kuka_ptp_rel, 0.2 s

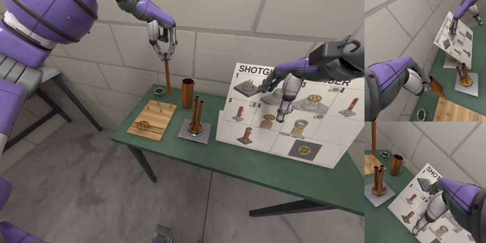R joints 126 55 -80 125 -108 80 -124, 487 -131 232, 0 0 -100, 97 26 0, 96, tips 15 -12 123, 21 106 124, 4 106 125, -13 107 122. L joints 112 53 -52 97 91 -82 -2, 550 194 291, 4 -3 -100, -71 71 -5, 2, tips 16 -37 124, 24 -52 124, 6 -56 125, -10 -42 56. Torso joints 394. Head 17 50. Camera 172 23 450, 62 19 -76, 29 -96 0

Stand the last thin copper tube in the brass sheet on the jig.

L: PTP_REL {A1 5.00, A2 -5.41, A3 -1.83, A4 -0.66, A5 -0.96, A6 -2.01, A7 5.67}
L: GRIP(0.0)
